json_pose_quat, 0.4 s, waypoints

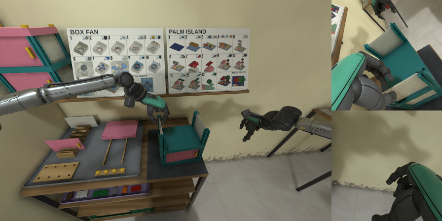R 439 -436 991, 3 6 -100, 92 -39 0, 44, tips 15 6 125, 15 87 125, 6 43 75, -10 40 66, -21 39 60. L 477 -19 1082, 2 -3 -100, -10 99 -3, 18, tips 15 -30 125, 24 -64 125, 6 -63 125, -10 -41 66, -21 -39 60. Base. Head -6 36. Camera 101 -10 1427, 79 -9 -61, -11 -99 0
{"right": {"position": [0.439, -0.436, 0.991], "rotation": [0.019, -0.833, -0.553, -0.030], "gripper": 0.044, "thumb": [0.015, 0.006, 0.125], "index": [0.015, 0.087, 0.125], "middle": [0.006, 0.043, 0.075], "ring": [-0.010, 0.040, 0.066], "little": [-0.021, 0.039, 0.060]}, "left": {"position": [0.477, -0.019, 1.082], "rotation": [0.008, -0.050, 0.999, -0.016], "gripper": 0.018, "thumb": [0.015, -0.030, 0.125], "index": [0.024, -0.064, 0.125], "middle": [0.006, -0.063, 0.125], "ring": [-0.010, -0.041, 0.066], "little": [-0.021, -0.039, 0.060]}, "base": [0.000, 0.000, 0.000], "head": [-0.106, 0.628]}

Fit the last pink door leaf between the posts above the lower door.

{"right": {"position": [0.439, -0.436, 0.992], "ring": [-0.010, 0.041, 0.066]}, "left": {"position": [0.474, 0.045, 1.097], "rotation": [0.005, -0.180, 0.983, -0.026], "gripper": 0.017, "thumb": [0.015, -0.033, 0.124], "index": [0.024, -0.064, 0.126], "ring": [-0.010, -0.040, 0.066]}}
